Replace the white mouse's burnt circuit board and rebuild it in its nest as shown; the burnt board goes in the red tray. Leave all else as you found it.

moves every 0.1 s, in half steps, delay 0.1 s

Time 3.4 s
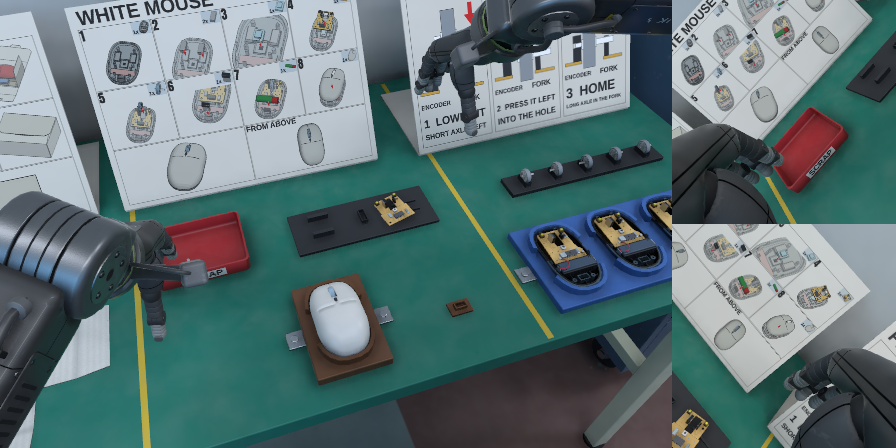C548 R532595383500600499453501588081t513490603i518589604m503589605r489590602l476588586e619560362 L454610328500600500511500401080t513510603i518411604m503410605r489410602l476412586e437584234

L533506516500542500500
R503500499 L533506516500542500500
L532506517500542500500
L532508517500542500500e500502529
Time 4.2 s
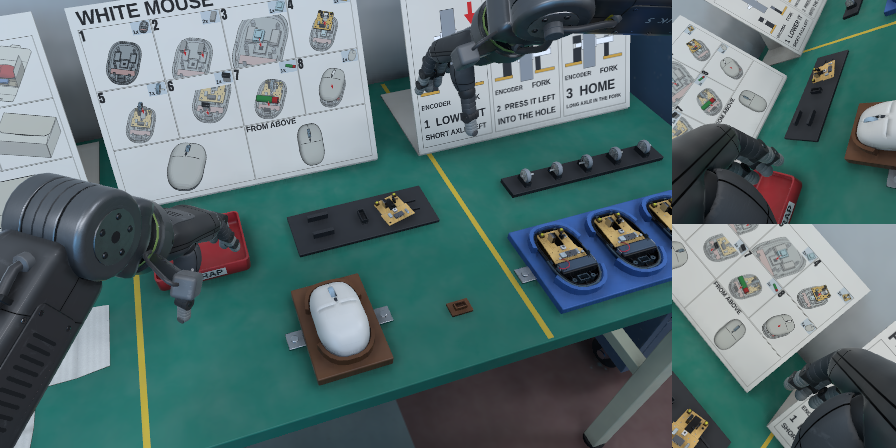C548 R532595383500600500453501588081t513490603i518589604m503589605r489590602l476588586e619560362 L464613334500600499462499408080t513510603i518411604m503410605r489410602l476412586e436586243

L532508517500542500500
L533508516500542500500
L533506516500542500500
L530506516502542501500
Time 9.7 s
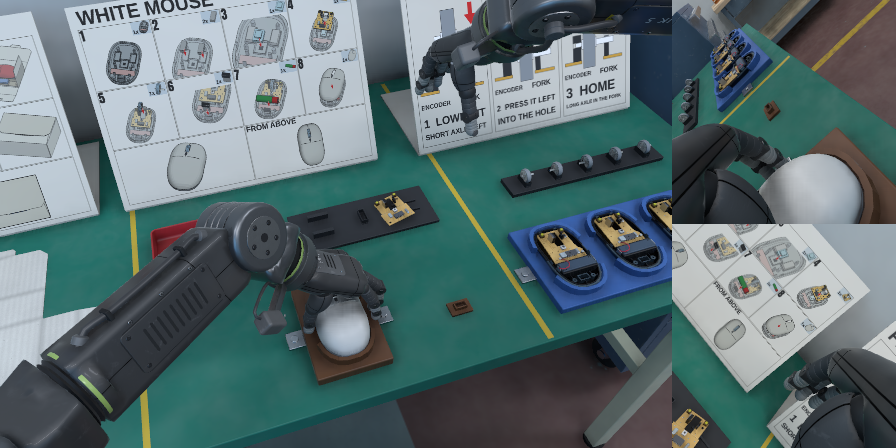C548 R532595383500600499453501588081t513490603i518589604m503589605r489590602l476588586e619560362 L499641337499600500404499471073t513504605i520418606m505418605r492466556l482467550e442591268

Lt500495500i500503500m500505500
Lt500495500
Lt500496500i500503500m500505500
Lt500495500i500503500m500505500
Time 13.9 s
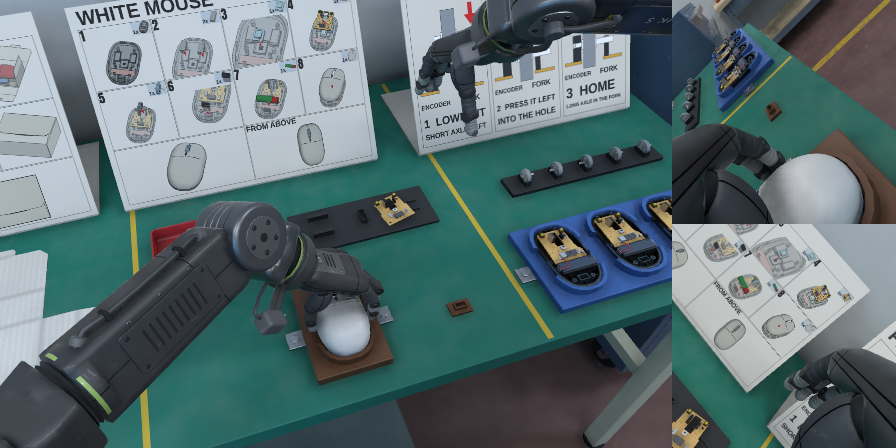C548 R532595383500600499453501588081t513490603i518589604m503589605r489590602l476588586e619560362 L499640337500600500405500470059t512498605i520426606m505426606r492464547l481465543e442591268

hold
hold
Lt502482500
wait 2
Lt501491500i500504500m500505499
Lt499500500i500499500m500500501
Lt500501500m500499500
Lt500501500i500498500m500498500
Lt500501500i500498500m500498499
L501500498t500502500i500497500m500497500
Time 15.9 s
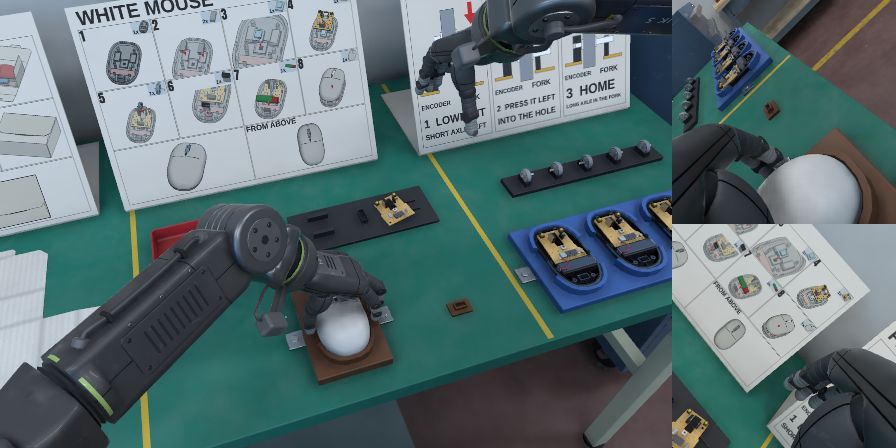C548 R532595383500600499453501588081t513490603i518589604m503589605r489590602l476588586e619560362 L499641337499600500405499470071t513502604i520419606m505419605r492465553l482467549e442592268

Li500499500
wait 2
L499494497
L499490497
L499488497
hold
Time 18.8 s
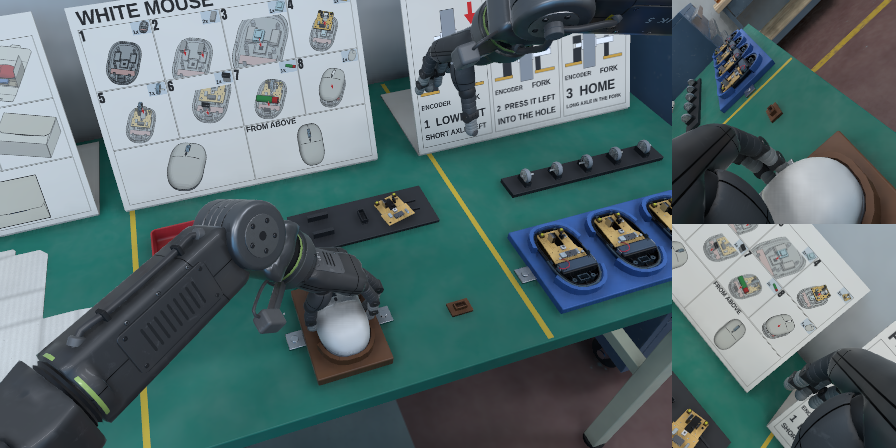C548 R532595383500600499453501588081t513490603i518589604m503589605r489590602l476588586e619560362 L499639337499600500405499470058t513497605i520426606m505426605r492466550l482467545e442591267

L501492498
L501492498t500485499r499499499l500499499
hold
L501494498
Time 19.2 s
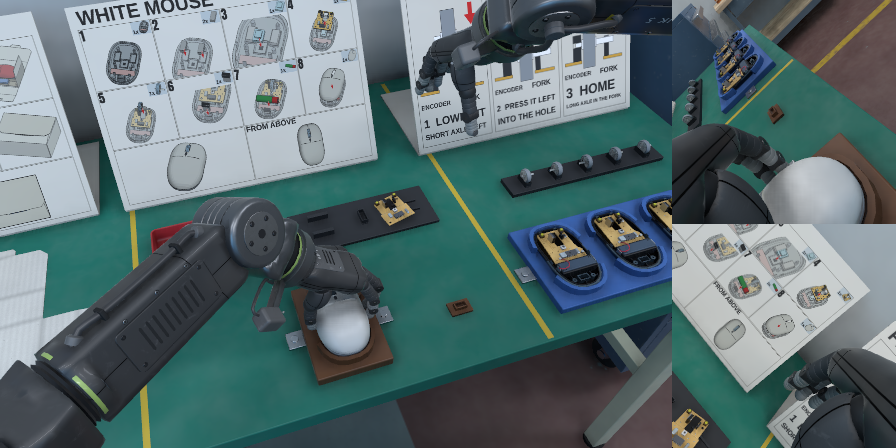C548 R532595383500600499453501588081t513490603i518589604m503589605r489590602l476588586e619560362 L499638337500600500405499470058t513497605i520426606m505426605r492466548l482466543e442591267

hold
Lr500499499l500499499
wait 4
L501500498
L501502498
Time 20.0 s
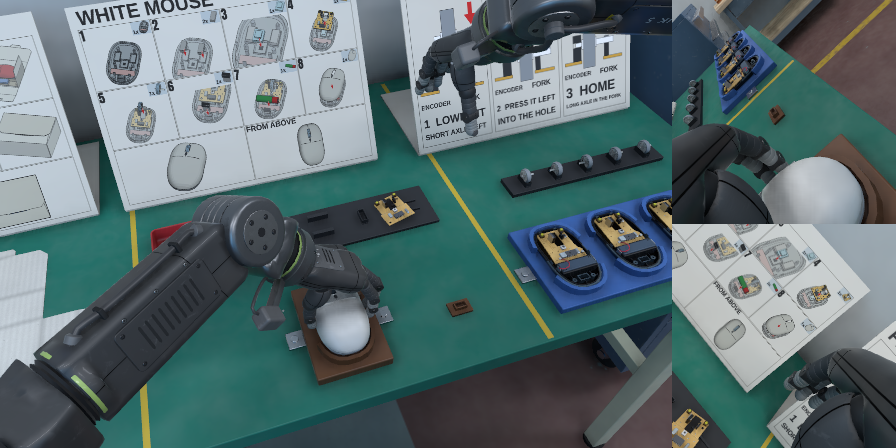C548 R532595383500600499453501588081t513490603i518589604m503589605r489590602l476588586e619560362 L499638337500600500405499470058t513497605i520426606m505426605r491465547l482465542e442590267

L501504498
L500504500
L500504500
L501504498
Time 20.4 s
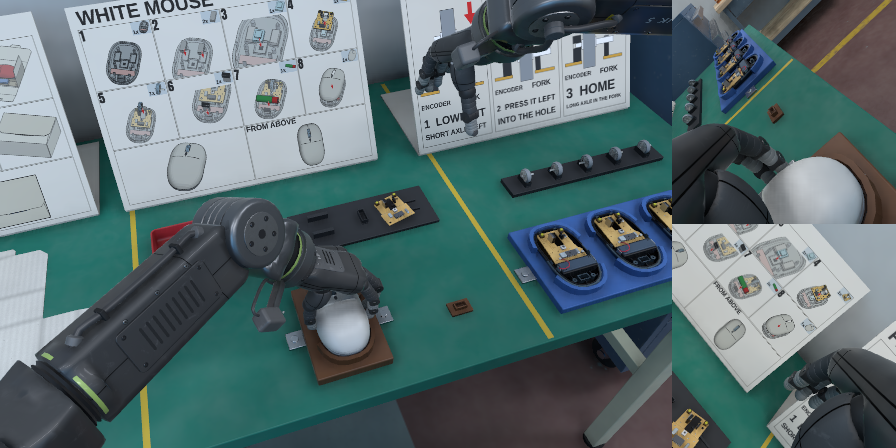C548 R532595383500600499453501588081t513490603i518589604m503589605r489590602l476588586e619560362 L499639337500600500405500470058t513497605i520426606m505426605r491465547l482465542e442591267

L501504498
L501504498
hold
hold
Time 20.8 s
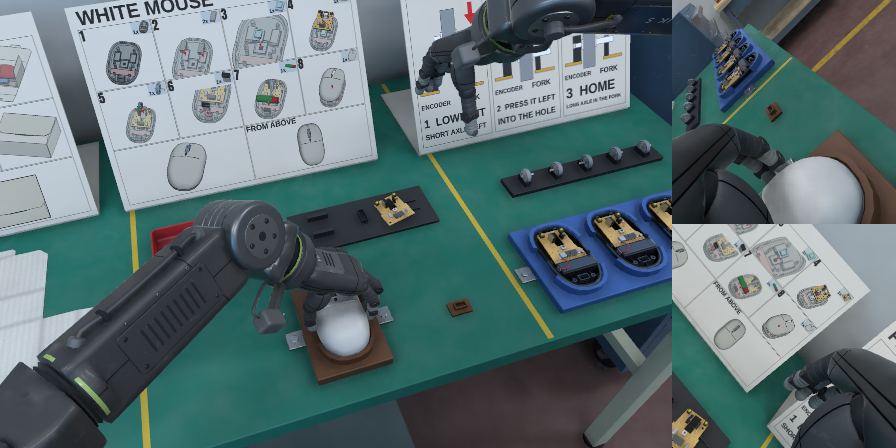C548 R532595383500600499453501588081t513490603i518589604m503589605r489590602l476588586e619560362 L499640337500600500405500470058t513497605i520426606m505426605r491465547l482465542e442591267

hold
Rt504502501i500502499
Rt528520501i501511495m500507499r500503499
Rt548545491i503519490m500518495r499510496l498503498
Rt544567474i504528480m500527490r497520490l495506496
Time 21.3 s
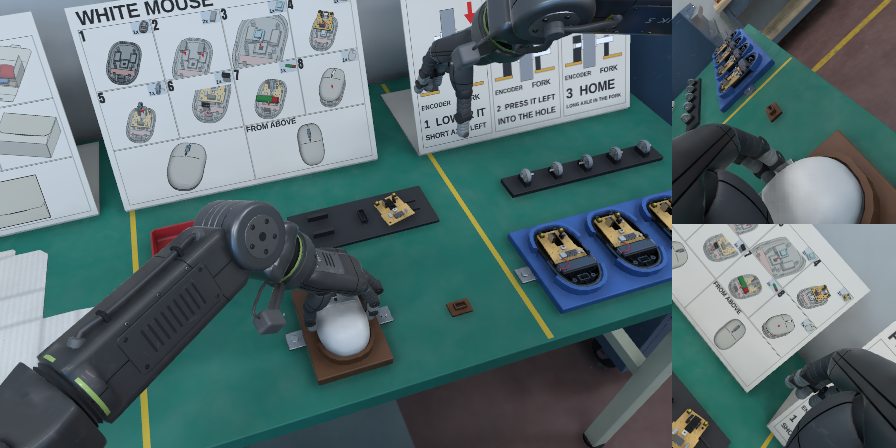C548 R532595383500600499453501588081t521494605i518591603m503591605r489591602l476588586e619560362 L499640337500600500405500470058t513497605i520426606m505426605r491465547l482465542e442591267

Rt513574461i503520484m500526487r497522487l492511491
Rt487556468i502512489m500520486l492512488
Rr499508493l495508492
Rt489509497i499499501m500504496
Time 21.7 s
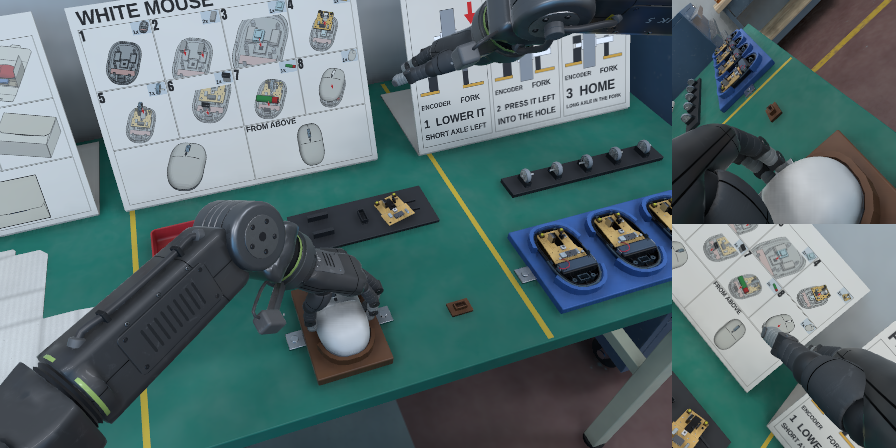C548 R532595383500600499453501588029t557581565i522618585m503625589r486615589l468599577e619560362 L499640337500600500405500470058t513497605i520426606m505426605r491465547l482465542e442591267

Rt496496505i495481515m500482512r500494504l500500499
Rt494483510i492453524m500442517r501462515l502482511
Rt486471509i494434517m501417489r504427498l508449509
Rt476464501i498443505m502434465r505430467l513437484
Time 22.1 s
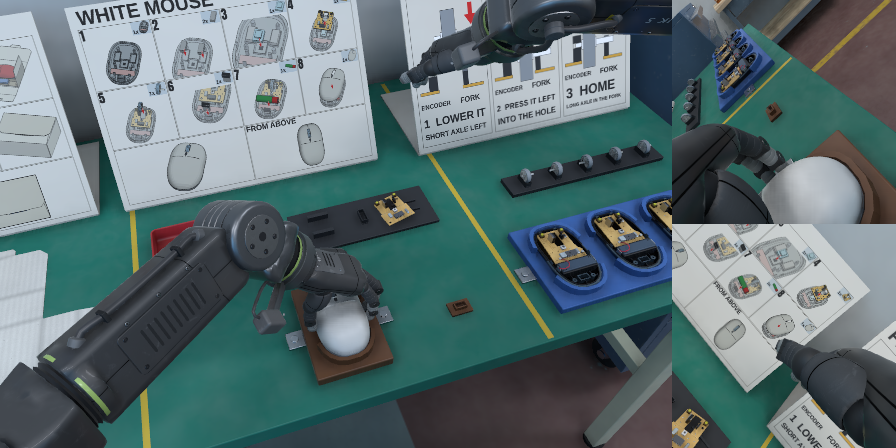C548 R532595383500600499453501588000t545575573i515587605m503586605r487591600l469589583e619560362 L499640337500600500405500470058t513497605i520426606m505426605r491465547l482465542e442591267

Rt477469494m501469463r504459459l511454466
Rt484479495l508483468
Rt492490497i500496499
Rt497496498m500500496r500499495l500500495
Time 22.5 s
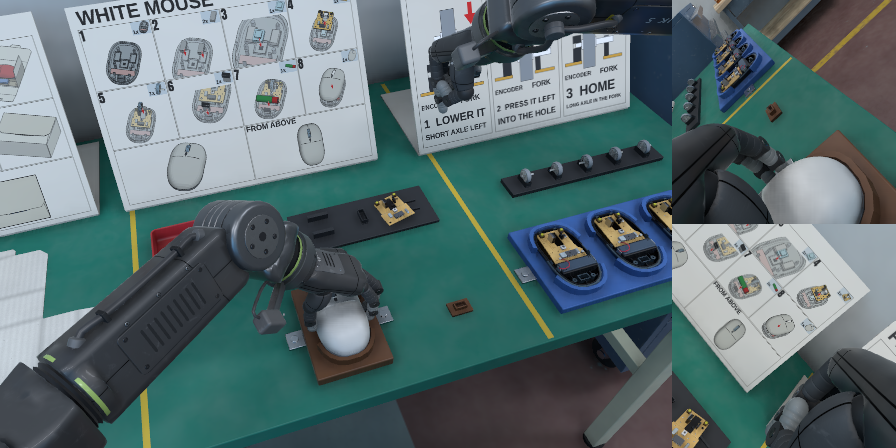C548 R532595383500600499453501588000t521540569i515542605m505537566r492534560l481532553e619560362 L499640337500600500405500470058t513497605i520426606m505426605r491465547l482465542e442591267

Rt498498499i500497499r500500495
R500506490498500506500i500498500
R498522479493498514500e520512499
R496536468487496523500
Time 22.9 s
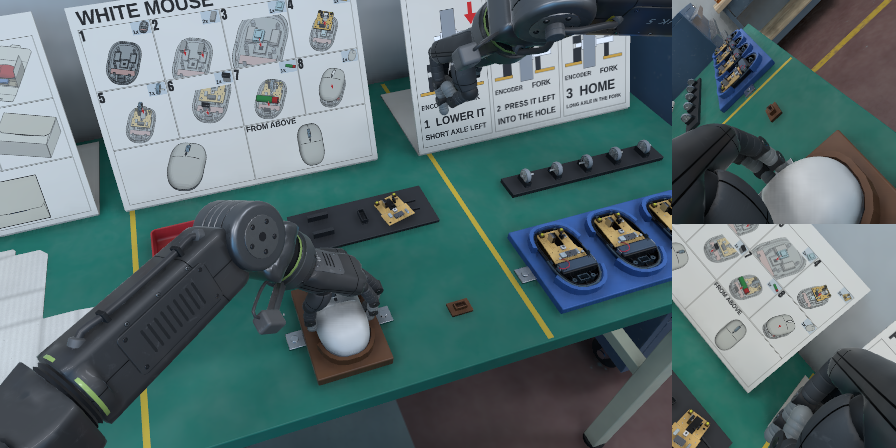C548 R532595382499600499453500588000t518537568i514540605m505537563r492534555l481532550e620560362 L499640337500600500405500470058t513497605i520426606m505426605r491465547l482465542e442591267

R495542462483494527500i500501500
R494544459484494530500
R493544457483494532500
R493542457483494532500i500501501
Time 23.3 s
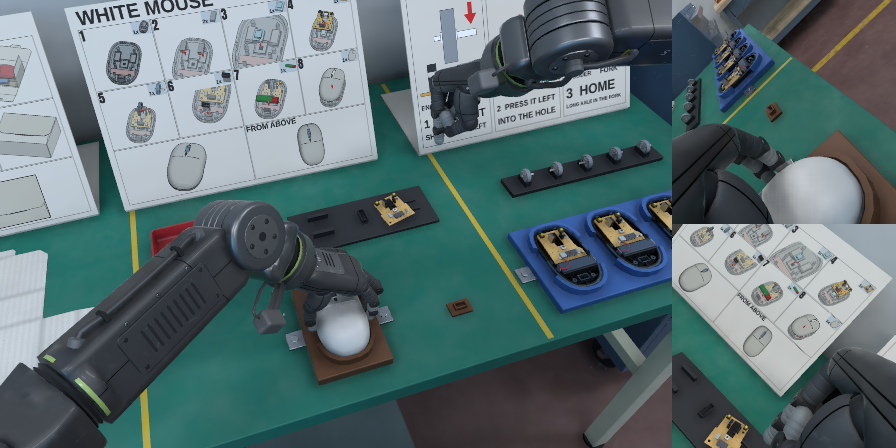C548 R530603376483598490450500587000t518537568i515538604m505537563r492534555l481532550e625565362 L499640337500600500405500470058t513497604i520426606m505426605r491465547l482465542e442591267

R494542459482494529500i500501500
R493542461482494529500i500501500
R491544460482494529500i500501501
R490544459484494530500
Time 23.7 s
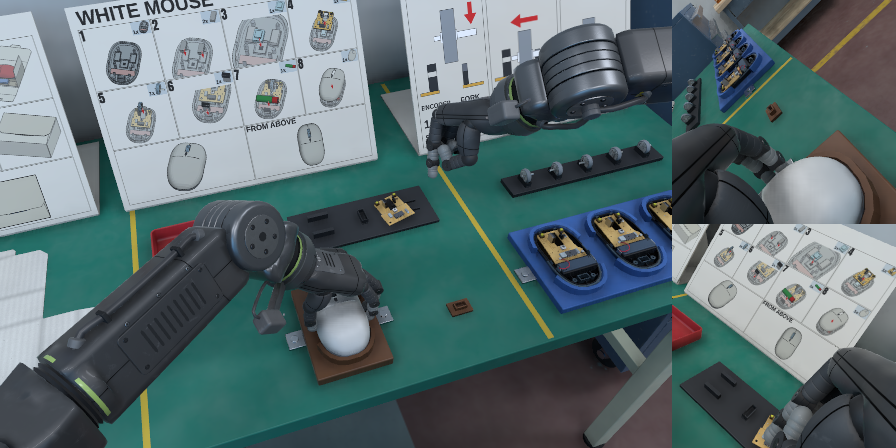C548 R528610369467592480447500585000t518537568i515539604m505537563r492534555l481532550e631573361 L499640337500600500405500470058t513497604i520426606m505426605r491465547l482465542e442591267

R490546459484494530500
R490546459484494530500
R490546459483494532500
R491544457483494532500
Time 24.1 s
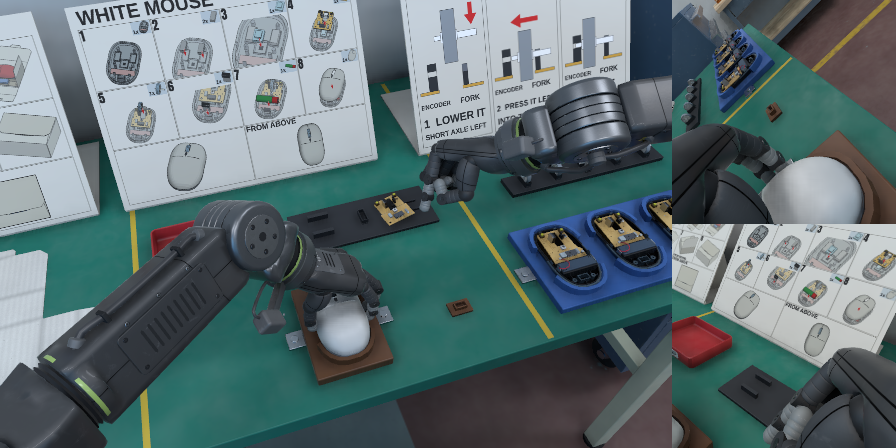C548 R526617362453583470444499583000t518537568i515539604m505537563r492534555l481532550e635581360 L499640337500600500405500470058t513497604i520426606m505426605r491465547l482465542e442591267

R491544460484494530500
R491544460484494530500
R491544460482494529500
R487544462486496524500
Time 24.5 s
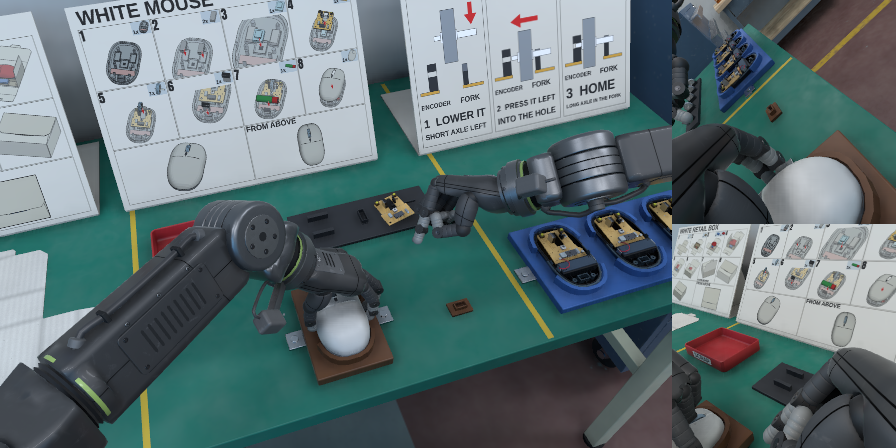C548 R524625355440569460442496581000t518537568i515539604m505537563r492534555l481532550e639590359 L499640337500600500405500470058t513497604i520426606m505426605r491465547l482465542e442591267

R481542468491498516500e487546498
R472540473 Le501496503
R467540474
R465540476500500500500
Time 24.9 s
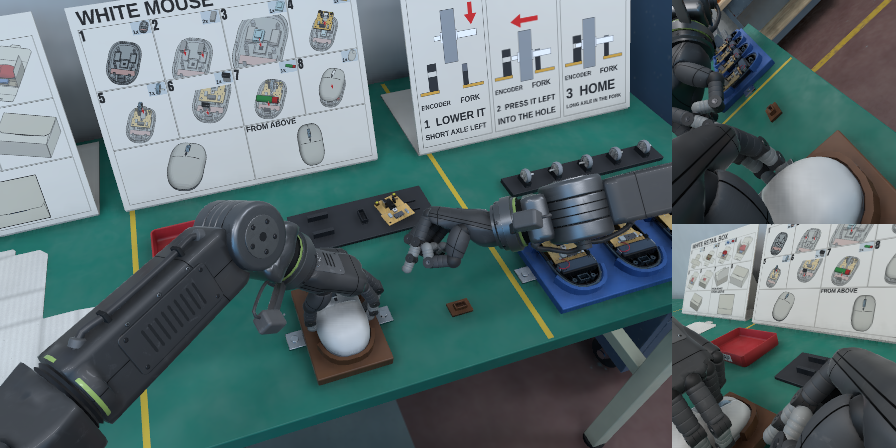C548 R520632350435562456441495581000t518537568i515539604m505537563r492534555l481532550e638599358 L499640337500600500405500470058t513497604i520426606m505426605r491465547l482465542e442592267

R467542477
R474534482e471544497
R484520489
hold
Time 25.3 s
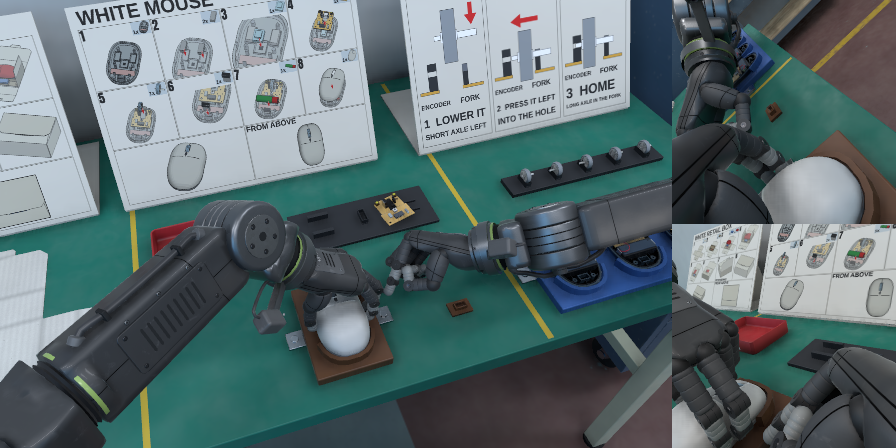C548 R515639346435562456441496581000t518537568i515539604m505537563r492534555l481532550e632606358 L499640337500600500405500470058t513497604i520426606m505426605r491465547l482465542e442591267

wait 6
Lt499486500i501507500m499507499r500499500
hold
hold
R499500497
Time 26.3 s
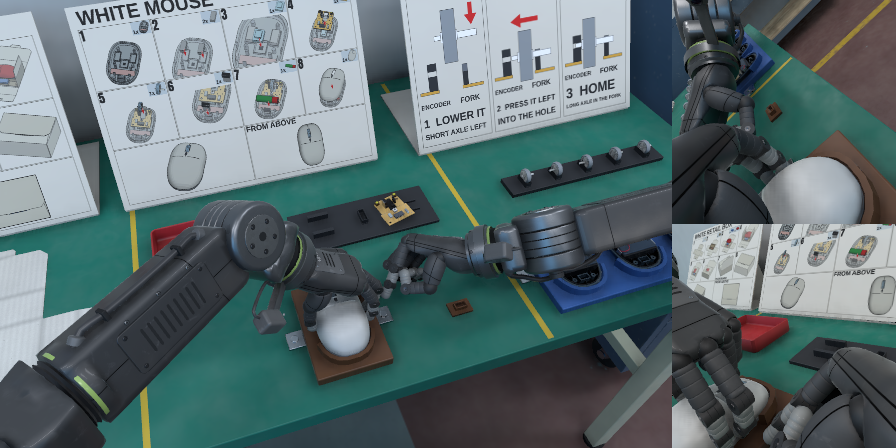C548 R514639346435562456441495581000t518537568i515539604m505537563r492534555l481532550e631608358 L499640337500600500405500470058t512497604i521426606m505426605r492464547l482465542e442591267

R497504498
R492508497
R489508498
R489508498
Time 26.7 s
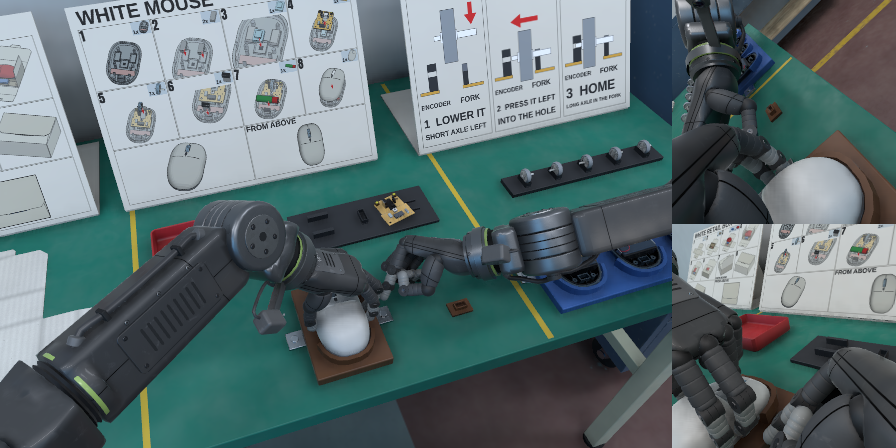C548 R513640346435562456441495581000t518537568i515539604m505537563r492534555l481532550e630609358 L499640337500600500405500470058t512497605i521426606m505426605r492464547l482465542e442591267

R489508498e488516496
R489508498
R489508498498500499500
R489508498e488518496 Lt501485500i499507500
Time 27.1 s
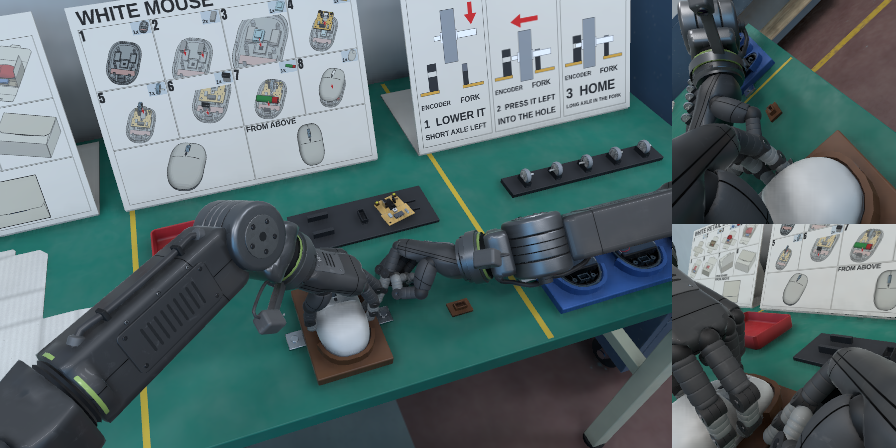C548 R511641346435562456441496581000t518537568i515539604m505537563r492534555l481532550e628611357 L499640337500600500405500470058t512497605i521426606m505426605r492464547l482465542e442591267

R489508498
R492504497
R494502498
R495500497
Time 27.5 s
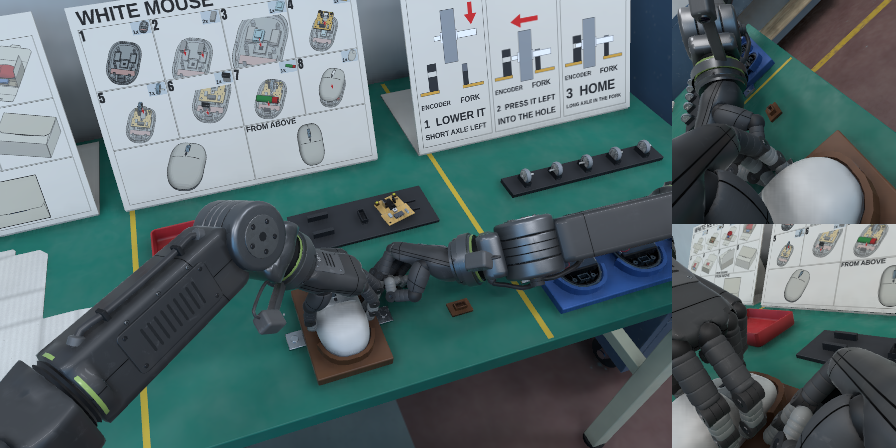C548 R510643346435562455441496581000t518537568i515539604m505537563r492534555l481532550e626613357 L499640337500600500405500470058t512497605i520426606m505426605r492464547l482465542e442591267

hold
R497500498
R495500497
R495500497
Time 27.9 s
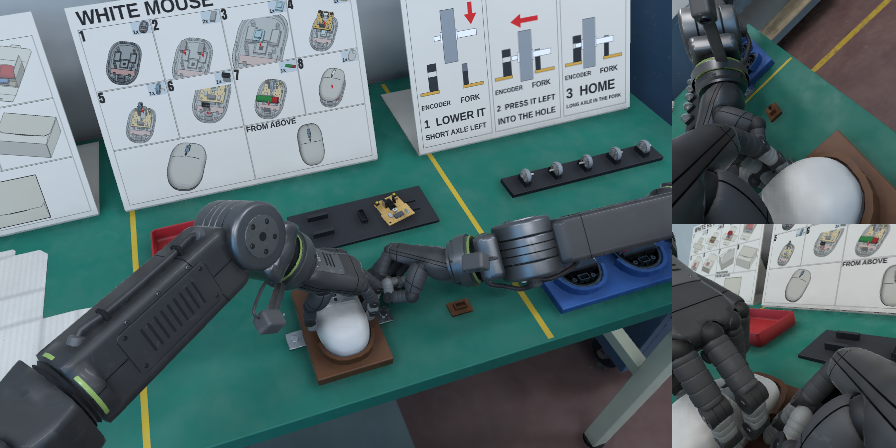C548 R509643345435562455441496581000t518537568i515539604m505537563r492534555l481532550e626614357 L499640337500600500405500470058t512497605i520426606m505426605r492464547l482465542e442591267

R495500497
R495500497
R495500497
R495500497
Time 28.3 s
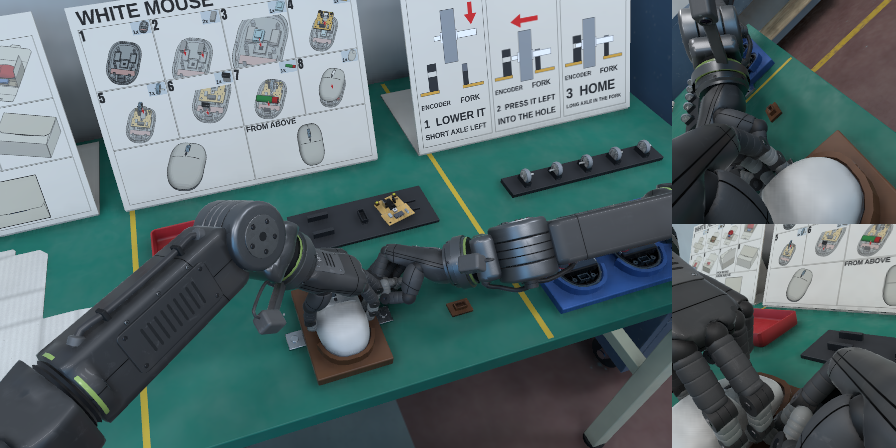C548 R508643345435562455441496581000t518537568i515538604m505537563r492534555l481532550e625614357 L499640337499600500405499470058t512497605i520426606m505426605r492464547l482465542e442591267

Ri499502501
R498500496
R501500498i499503501
Ri499503501
Ri499504501
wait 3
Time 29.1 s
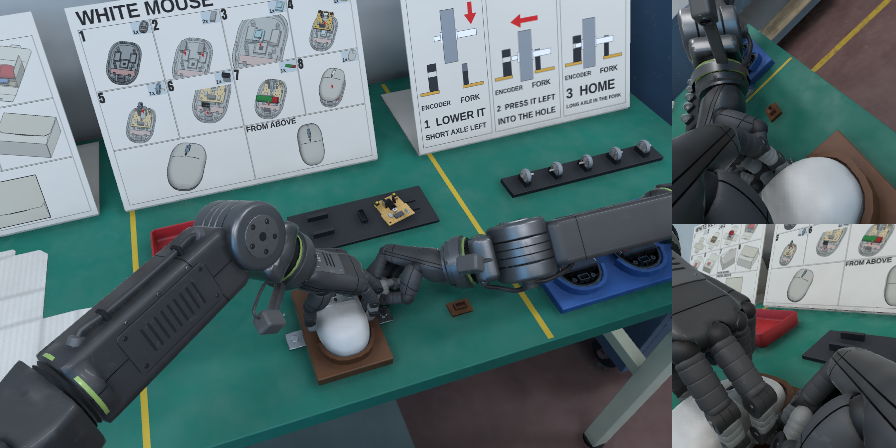C548 R507643345435562455441496581000t518537568i515538604m505537563r492534555l481532550e624614357 L499640337500600500405500470058t512497605i520426606m505426605r492464547l482465542e442591267

hold
R499500497
R498500496i499505502
R495500497
R493502495
Ri499505502
R496502495i498507502
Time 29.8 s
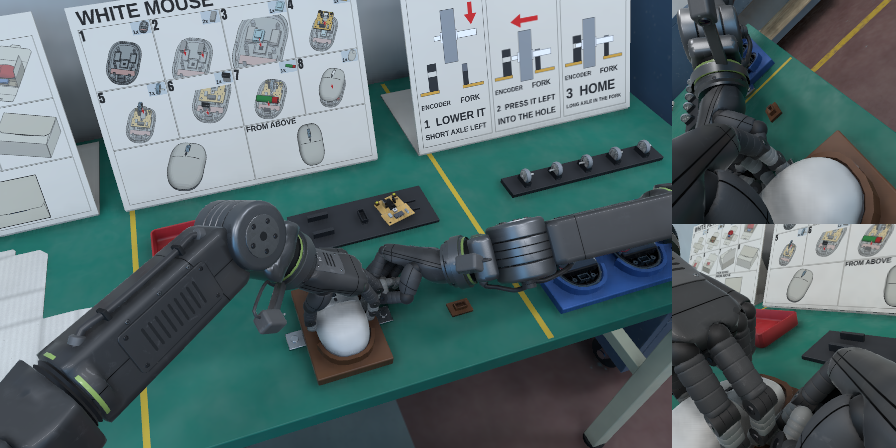C548 R507643345435562456441496581000t518537568i515538604m505537563r492534555l481532550e624614357 L499640337499600500405499470058t513498605i520427606m505427605r492464547l482465542e442591267

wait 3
R493502495i498508502
hold
hold
R495500494
hold
Li499506500m501506500
hold
R493500493i498509503
R490500493i498510503
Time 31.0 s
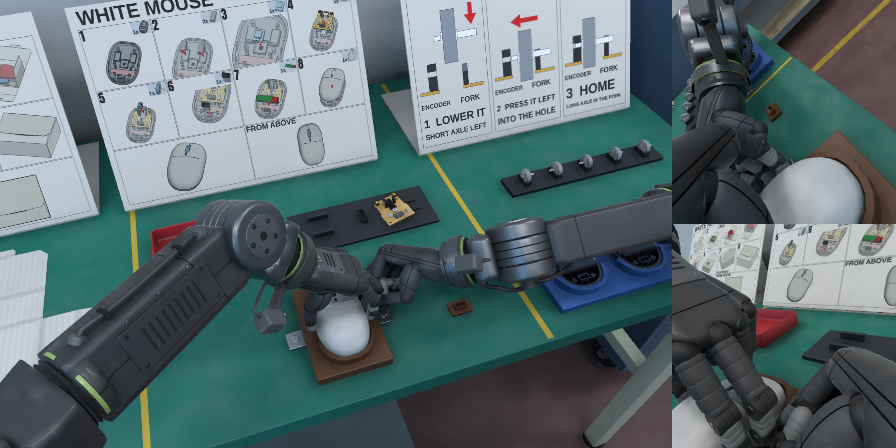C548 R507643345435562456441496581000t518537568i515538604m505537563r492534555l481532550e623615357 L499640337499600500405499470058t513498605i520427606m505427605r492464547l482465542e442591267

hold
R488502492i498511503
hold
R487500491
Ri497513503
Ri497514504
hold
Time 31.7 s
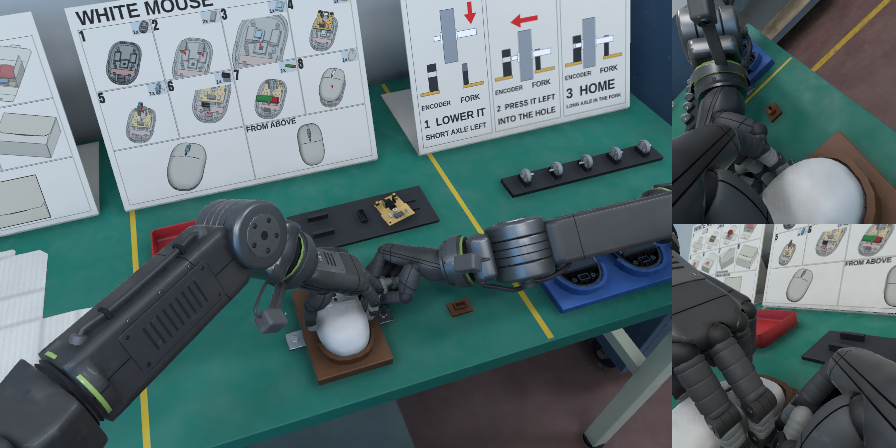C548 R507643345435562456441496581000t518537568i515537603m505537563r492534555l481532550e623615357 L499640337499600500405499470058t513498605i520427606m506427605r492464547l482465542e442591267

Ri497515504
Ri497516504
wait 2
Ri497517504 Lt500481499i500507500m499506499
Lt501472497i499511499m499511498l500500501
L499498497t501471497i499512499
Ri497518504 Lt501470496i499513499m500512498
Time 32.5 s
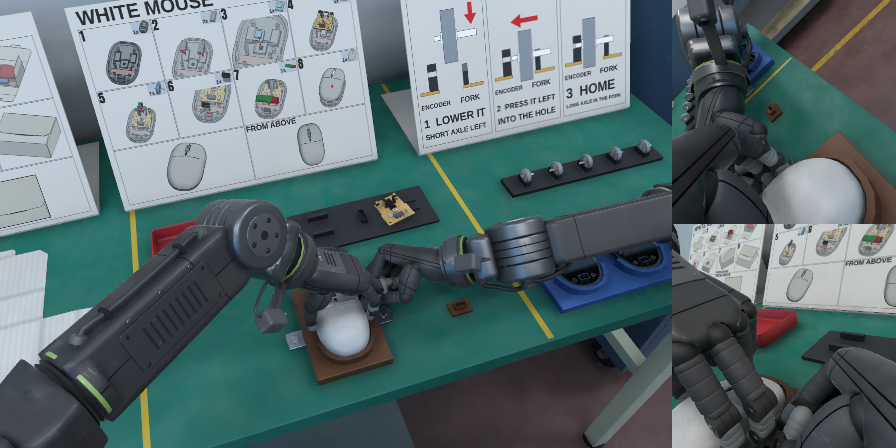C548 R507643345435562456441496581000t518537568i515537604m505537563r492534555l481532550e623615357 L499640337499600500405499470057t513498605i520428605m505428605r492464547l481465543e442591267

L499496497
Ri496519504 L498496499
L497494498
Ri496520504
Ri496521504
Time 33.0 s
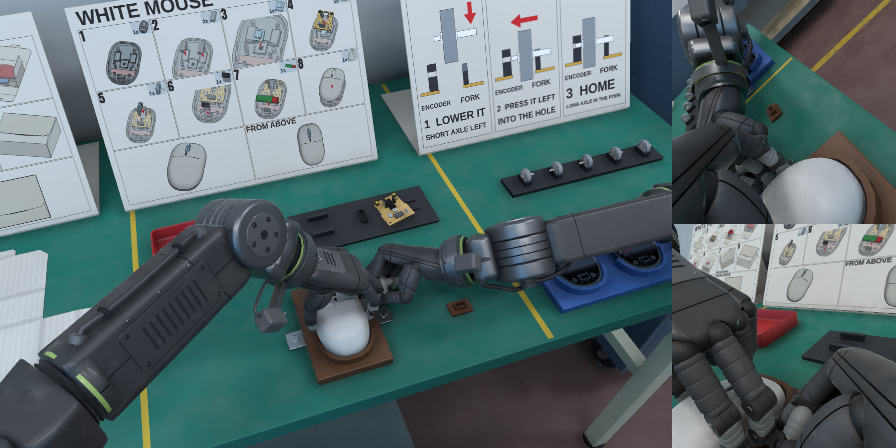C548 R507643345435562455441496581000t518537568i515538604m505537563r492534555l481532550e623615357 L499639337499600500405499470057t512498604i520428605m505428605r492464547l481465543e442591267

R488502492 L499496497
hold
R487502494
L499496497
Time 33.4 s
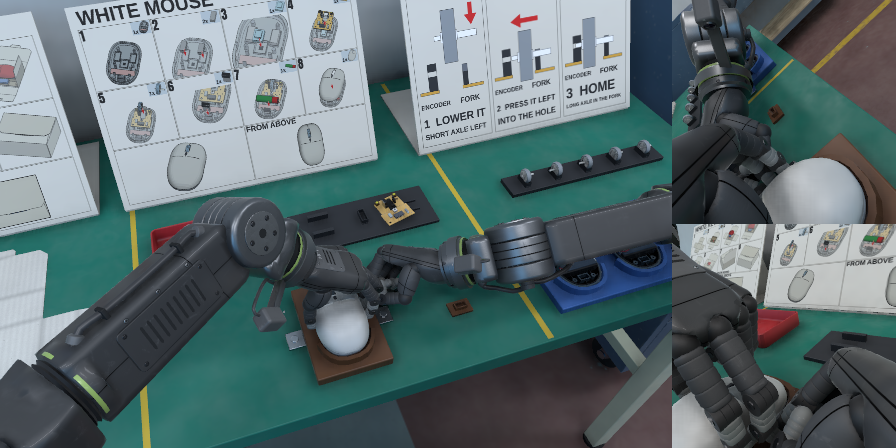C548 R507643345435562455441496581000t518537568i514540605m505537563r492534555l481532550e623615357 L499638337500600500405500470057t512498604i520428605m505428605r492464547l481465543e442590267

hold
L501496498
Ri497516503 L501496498
R489504498
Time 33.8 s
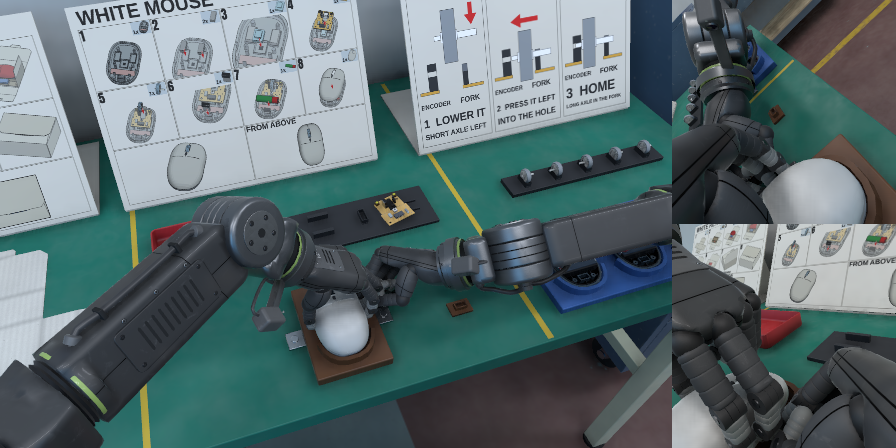C548 R506642344435562455441496581000t518537568i514543605m505537563r492534555l481532550e622615357 L499638337499600500405499470057t513498604i520428605m505428605r492464547l481465543e442590267

R489504498i497515502
R488504496i497518503
Ri496520504
Ri497516504
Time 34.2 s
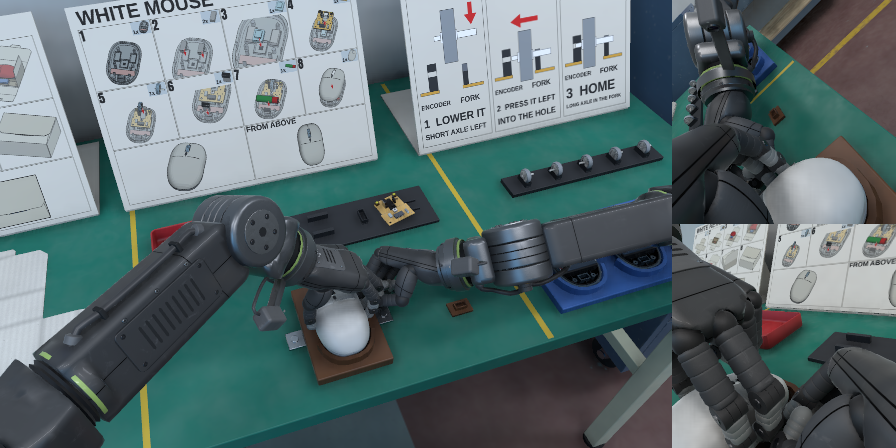C548 R506642344435562456441496581000t518537568i514541605m505537563r492534555l481532550e622615357 L499637337499600500405499470057t514498604i520428605m505428605r492464547l481465543e442590267

R488506499
R487506498i498513502 L502500501
Ri497517503
Ri497519504
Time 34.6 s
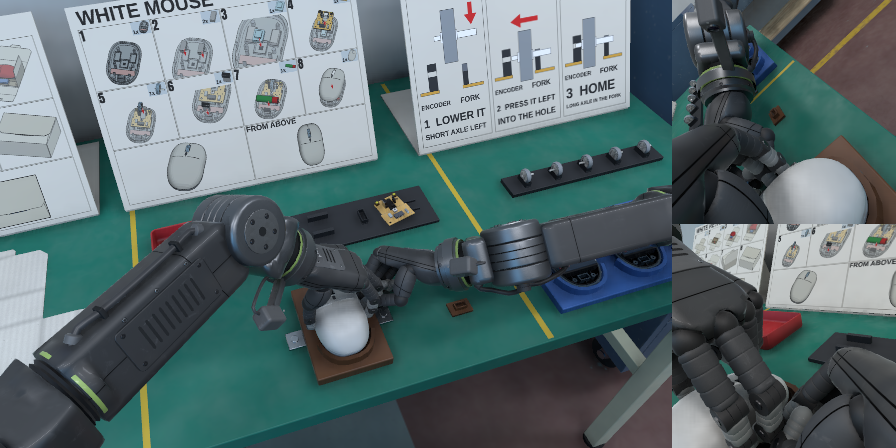C548 R505642344435562456441496581000t518537568i515539604m505537563r492534555l481532550e621615357 L499637337499600500405499470057t514499604i520429605m505429605r492464547l481465543e442590267

Ri496521504
R488506496i497515503
Ri497515502 Lt497469496i500510499m500509499
R489504498i498511501
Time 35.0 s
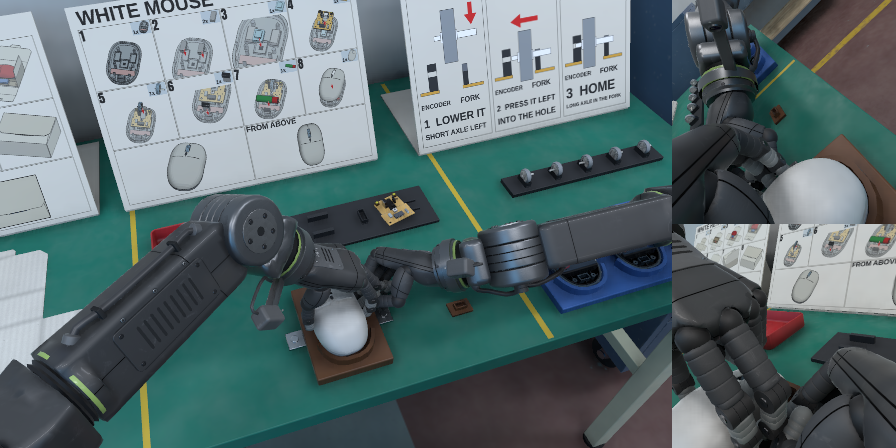C548 R504642344435562456441496581000t518537568i514545606m505537563r492534555l481532550e621616357 L499637337499600500405499469057t516499604i519429605m505430605r492464547l481465543e442590267

Ri498510502
R489504495 Lt495469496
R501500498i498509502
R502502497i498510502
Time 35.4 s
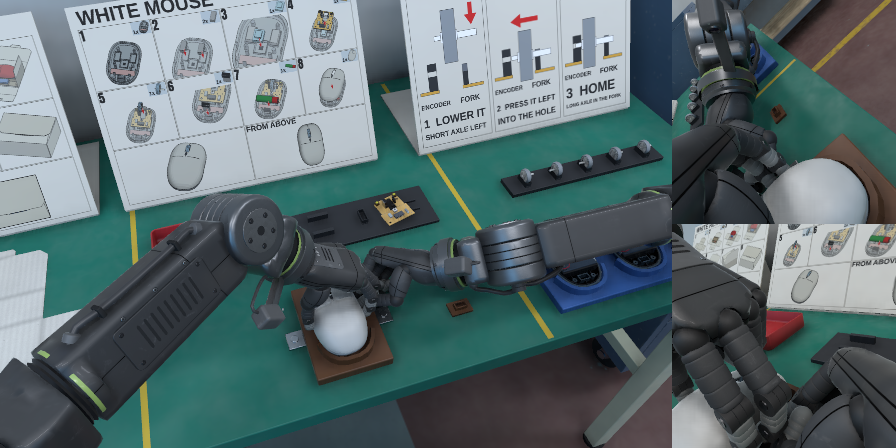C548 R504642344435562456441496581000t518537568i514543605m505537563r492534555l481532550e620616357 L499637337499600500405499469057t516499604i520429605m505430605r492464547l481465543e442590267

R504504498i498508501 Lt494469496
R507504500i499506501
R511504502500498500500i499503501
R513504502i499505501
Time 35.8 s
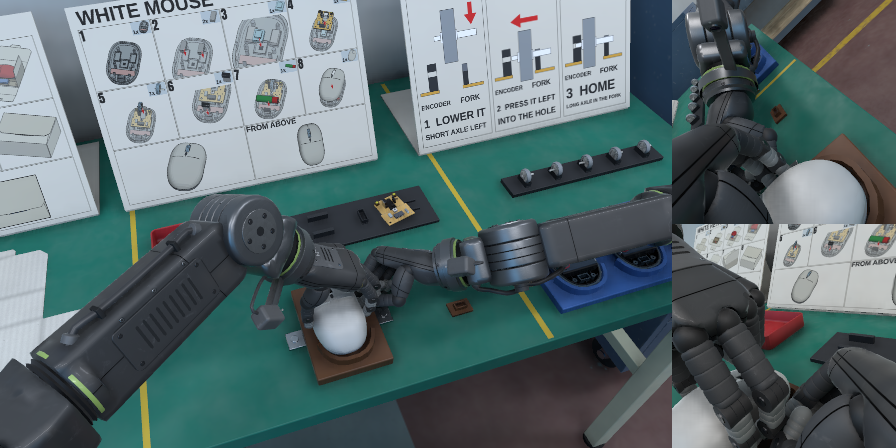C548 R505642344435561455441496581000t518537568i514545606m505537563r492534555l481532550e621616357 L499637337499600500405499469057t512499604i520429605m505429605r492464547l481465543e442590267

R517504504i499504501
R521502505i499502500
R527498507i499500500
R532496507i499500500 Lt501470497i499512500m500513498
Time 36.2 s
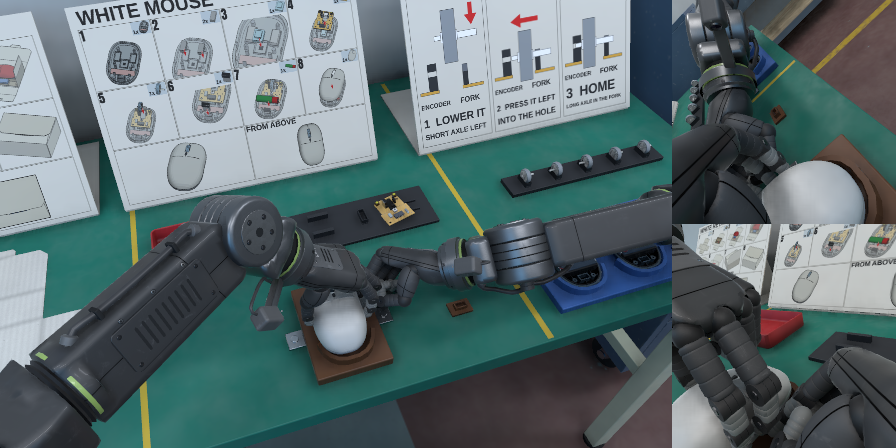C548 R507642344435562455440496580000t518537568i514545606m505537563r492534555l481532550e623615357 L499637337500600500405500470057t508497604i520428605m506427606r492464547l481465543e442590267

R525494505i500499500 Lt504471497
R516494501i500497499
Ri501495499 Lt505472497i499513499
hold
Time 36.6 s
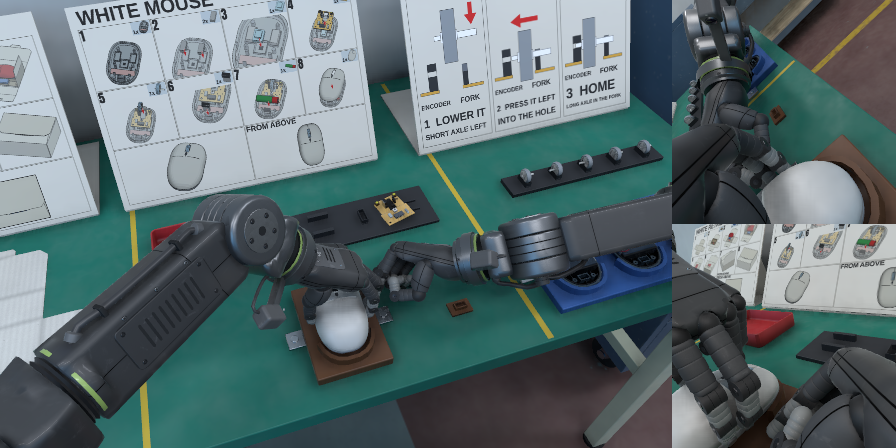C548 R511642345435561455441496580000t518537568i514544605m505537563r492534555l481532550e628613357 L499638337500600500405500470057t508497604i521428606m506427606r492464547l481465543e442590267

Ri501496499 Lt506471497
Ri500498499
Lt505474497i498512499m499513498
L501500498t503476498i498511499m499512498
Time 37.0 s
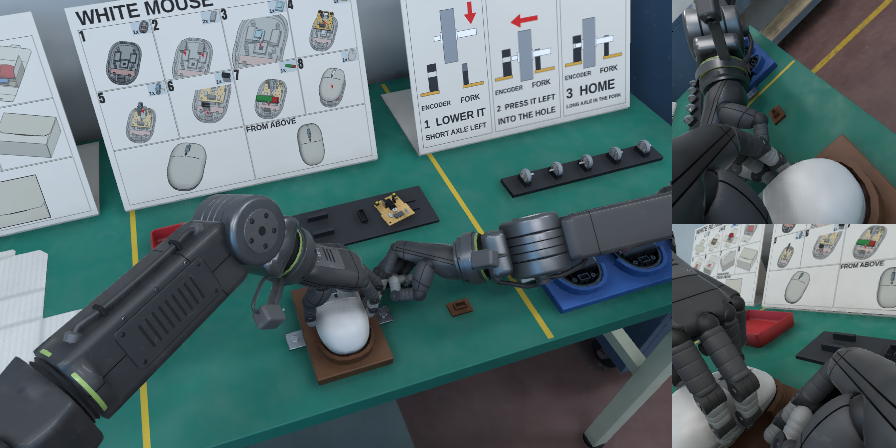C548 R511642345435561455440496580000t518537568i515539604m505537563r492534555l481532550e628613357 L499638337500600500405500470057t512497604i521427606m506427606r492464547l481465543e442590267

L501502498t503477498m499511498
L501504498t502478498
Lt501479499i500511500m500510499
L502504497i500510500
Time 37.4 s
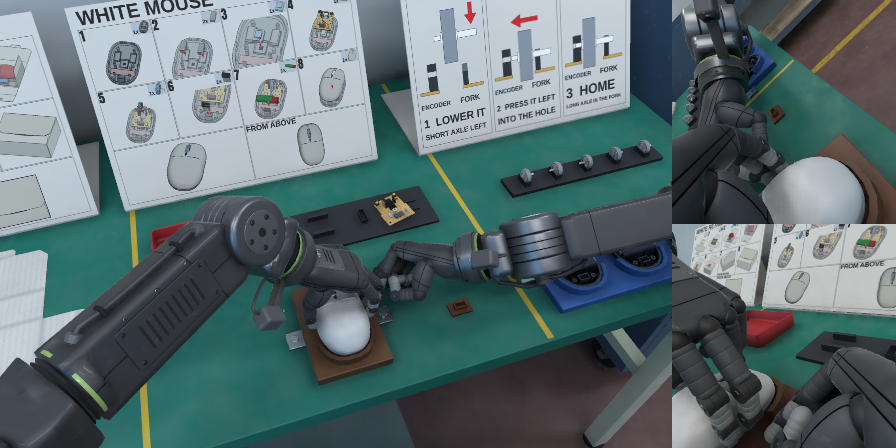C548 R511642345435561455440496580000t518537568i515540604m505537563r492534555l481532550e628613357 L499638337500600500405500470057t513497604i520427605m505427606r492464547l481465543e442590267

L502504497t500480499
L502504497
L501504498
L501504498
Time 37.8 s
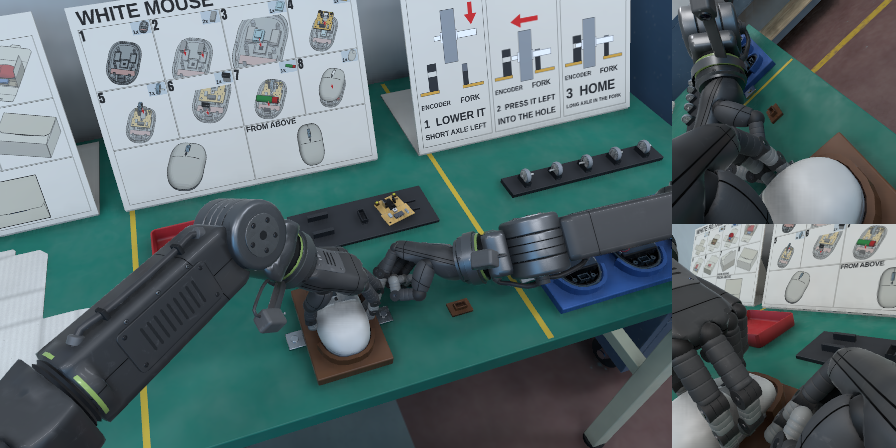C548 R511642345435561455440496580000t518537568i515540604m505537563r492534555l481532550e628613357 L499639337500600500405500470058t512497604i520427606m505427606r492464547l481465543e442591267

L501504498
hold
L501502498
hold
Lt502481499
hold
L501504498
L501506498
L501508498
L501508498
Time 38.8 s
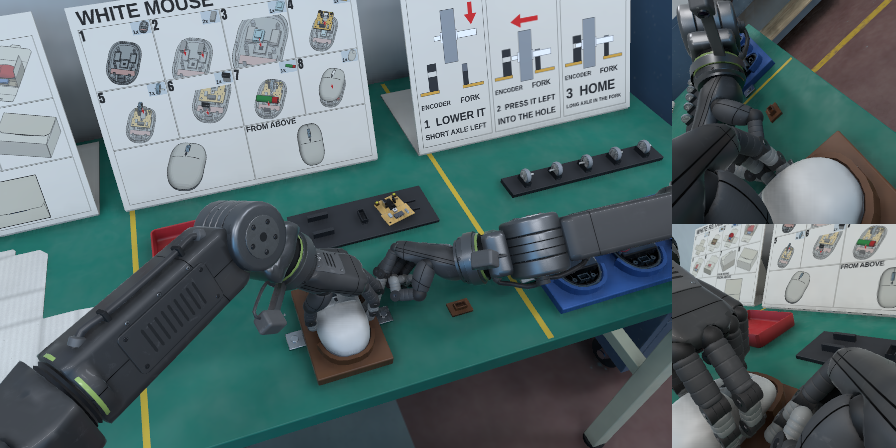C548 R511642345435561455440496580000t518537568i515540604m505537563r492534555l481532550e628613357 L499640337500600500405500470058t512497604i520427606m505427606r492464547l481465543e442591267

L501510498
hold
hold
hold
L501510498
hold
Lt503480499i499509500m499509499
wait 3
L501502498
L501506498
L499508497
L499506497
hold
L499504497
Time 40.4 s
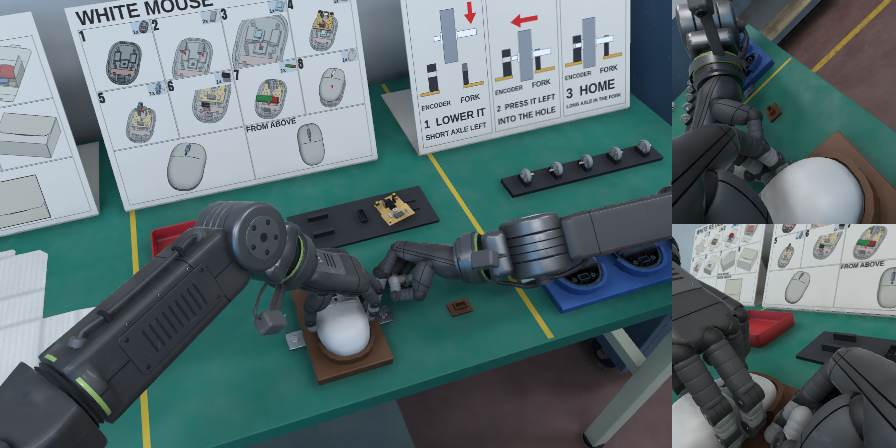C548 R511642345435561455440496580000t518537568i515540604m505537563r492534555l481532550e628613357 L499640337500600500405500470058t512498604i520427606m505427606r492464547l481465543e442591267

L501502498
hold
L501500498
hold
L499498497
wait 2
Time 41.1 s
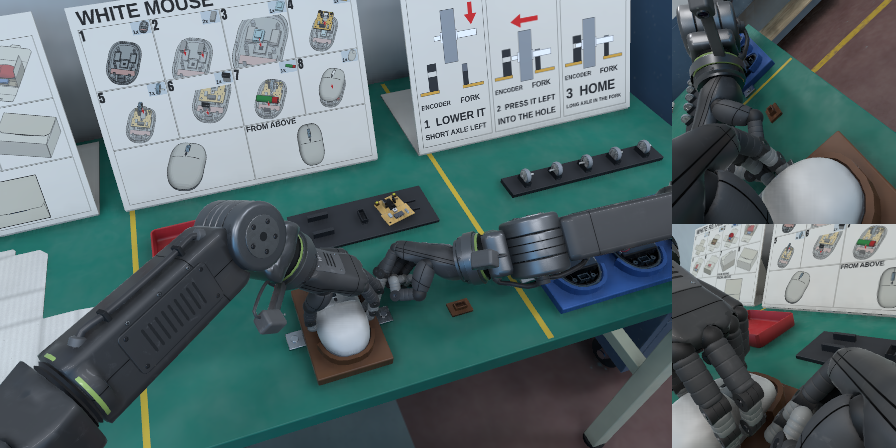C548 R511642345435561455440496580000t518537568i515540604m505537563r492534555l481532550e628613357 L499640337500600500405500470058t513498604i520427606m505427606r492464547l481465543e442591267

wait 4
L501496498
L501494498
L501492498
L501492498
L501492498
